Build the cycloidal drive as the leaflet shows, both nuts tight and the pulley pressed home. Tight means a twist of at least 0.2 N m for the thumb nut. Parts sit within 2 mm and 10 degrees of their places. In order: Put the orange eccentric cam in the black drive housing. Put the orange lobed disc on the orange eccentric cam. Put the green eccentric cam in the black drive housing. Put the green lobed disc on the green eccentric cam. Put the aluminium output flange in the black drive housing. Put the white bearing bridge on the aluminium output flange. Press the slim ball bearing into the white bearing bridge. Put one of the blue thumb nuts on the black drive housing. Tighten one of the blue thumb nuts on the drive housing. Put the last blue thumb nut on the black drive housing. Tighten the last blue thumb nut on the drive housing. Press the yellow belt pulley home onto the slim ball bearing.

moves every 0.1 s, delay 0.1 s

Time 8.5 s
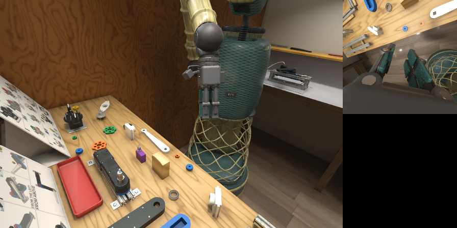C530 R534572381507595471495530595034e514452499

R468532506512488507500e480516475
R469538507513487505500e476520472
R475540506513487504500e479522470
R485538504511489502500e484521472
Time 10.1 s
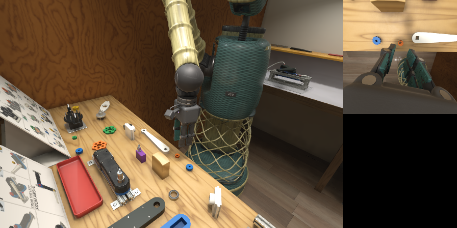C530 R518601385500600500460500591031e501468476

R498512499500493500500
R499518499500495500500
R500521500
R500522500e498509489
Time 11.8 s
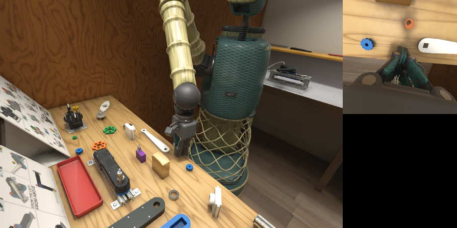C530 R517616384500600500453500588000e499474468

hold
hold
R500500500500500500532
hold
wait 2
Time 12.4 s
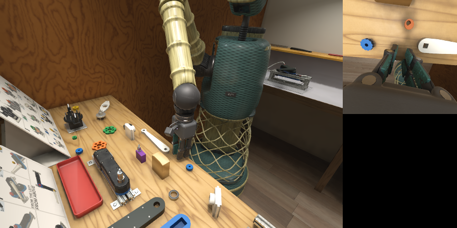C530 R517616384500600500453500588032e499474468

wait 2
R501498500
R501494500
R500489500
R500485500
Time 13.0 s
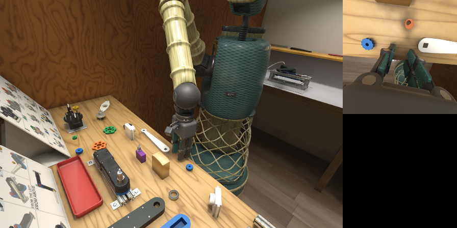C530 R517615384500600500453500588032e500474469

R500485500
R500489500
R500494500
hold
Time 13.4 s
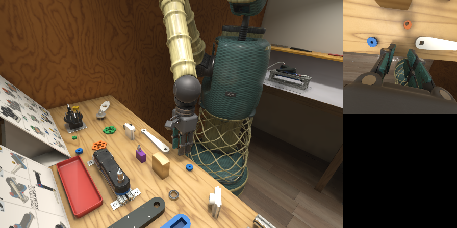C530 R517609384500600500453500588032e500472472

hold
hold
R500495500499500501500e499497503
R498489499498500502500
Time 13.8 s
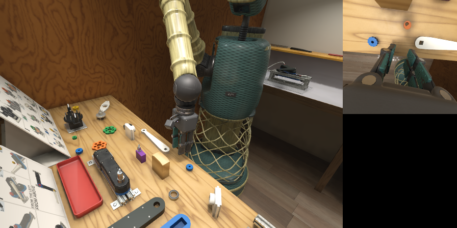C530 R517608384500600500453500588032e500471472

R494481498498500502500
R490475496498500501500
R484472491498500500500
R479473487499500499500e485502512
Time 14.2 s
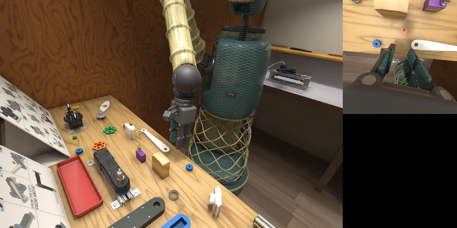C530 R514600383498600497452502588032e500468476

R479485485501500499500e483509502
R481498486502500499500e486512493
R488506491503500499500e493510490
R495506496e497506492
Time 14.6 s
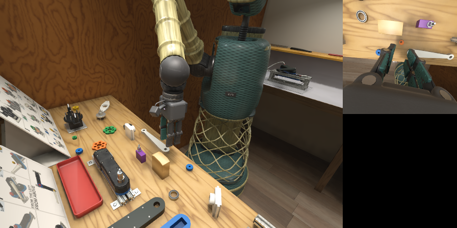C530 R505595377500600498452501588032e493471478

R499504499
hold
hold
R500500500
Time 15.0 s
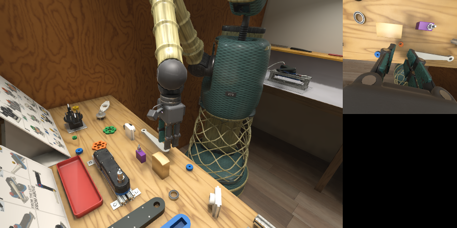C530 R504596376500600500452500588032e493472476

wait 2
R501504501501499500495
R502510502501497500494
R502517502500497500500
R502521501
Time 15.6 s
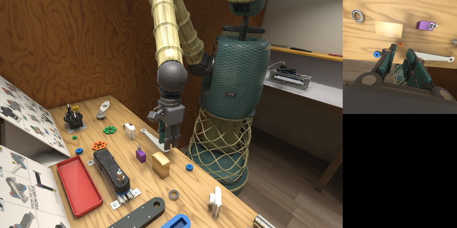C530 R504598377500600500451500587026e492473475

R501523501
R500524500e497510489
R500523500
R500522500
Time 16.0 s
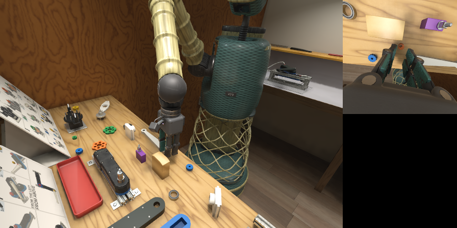C530 R505608377500600500450500586026e492477470

R501517500
R501511500
R500506501
hold
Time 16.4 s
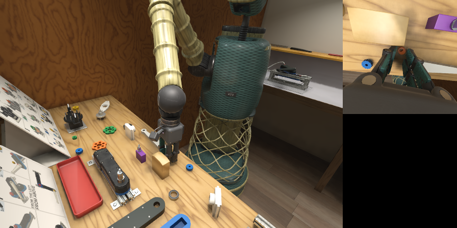C530 R505616377500600500450500586026e492480467

hold
R501500500500500500474
hold
hold
